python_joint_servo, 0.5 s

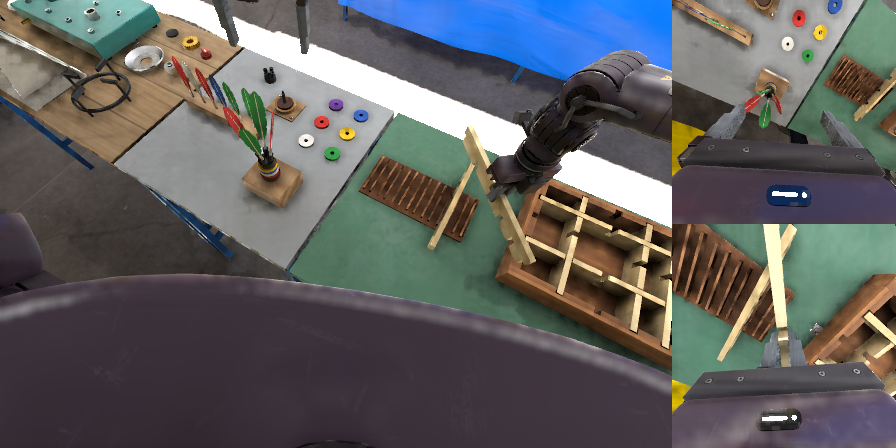R joints 96 51 -114 92 -70 3 113, 502 -291 108, 0 0 -100, 32 -95 0, 12. L joints 130 23 -126 76 -83 39 133, 564 196 365, 0 0 -100, 0 -100 0, 110. Torso joints 820. Base. Camera 118 9 662, 42 7 -91, 16 -99 0
right.servo_j([1.680, 0.884, -1.993, 1.609, -1.228, 0.051, 1.970])
right.gripper.move(0.012)
left.servo_j([2.271, 0.407, -2.199, 1.323, -1.451, 0.684, 2.323])
left.gripper.move(0.110)
torso.move(0.820)
base.move(0.000, 0.000, 0.000)

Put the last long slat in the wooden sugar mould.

right.servo_j([1.794, 1.112, -2.124, 1.599, -1.214, 0.084, 1.397])
right.gripper.move(0.000)
left.servo_j([2.276, 0.402, -2.201, 1.316, -1.457, 0.691, 2.316])
torso.move(0.817)
